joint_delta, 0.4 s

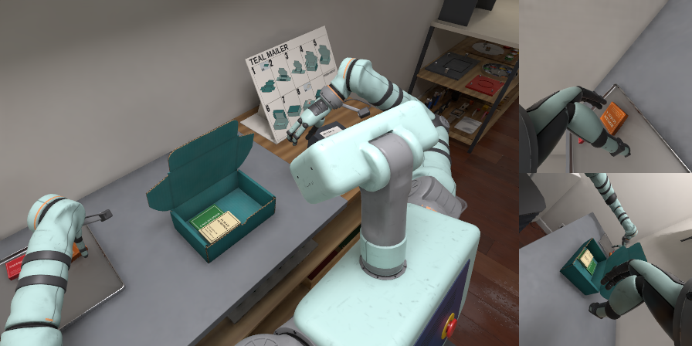R joints 50 81 3 121 141 -92 -3, 444 -235 1044, 28 9 -96, 17 98 14, 36, tips 12 15 104, 17 64 105, 4 64 105. L joints 78 71 -48 90 90 -84 60, 654 319 922, -1 4 -100, -100 1 1, 77, tips 13 5 104, 18 -84 105, 4 -84 105. Torso joints 146. Base. Camera 23 332 1575, 52 -51 -68, -70 -71 0

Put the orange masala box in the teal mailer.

R499500501500500500500501t500500500i500500500m500500500 L513438481389437512524499t500500501i500501500m500500500
